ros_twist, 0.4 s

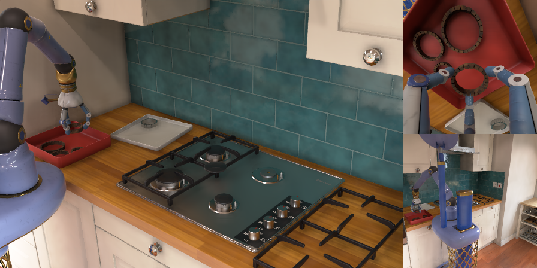R 433 211 76, 0 0 -100, 94 35 0, 64, tips 0 -40 146, 36 19 146, -34 19 146. Base. Camera -599 -1387 882, 67 61 -42, 66 -75 -3

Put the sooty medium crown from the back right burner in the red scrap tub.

twist: {linear: {x: 0.000, y: -0.003, z: -0.028}, angular: {x: 0.00, y: 0.00, z: 0.00}}
gripper: {position: 0.049}
thumb: {thumb_x: 0.000, thumb_y: 0.000, thumb_z: 0.000}
index: {index_x: 0.000, index_y: 0.000, index_z: 0.000}
middle: {middle_x: 0.000, middle_y: 0.000, middle_z: 0.000}
cmd_vel: {linear: {x: 0.000, y: 0.000}, angular: {z: 0.000}}
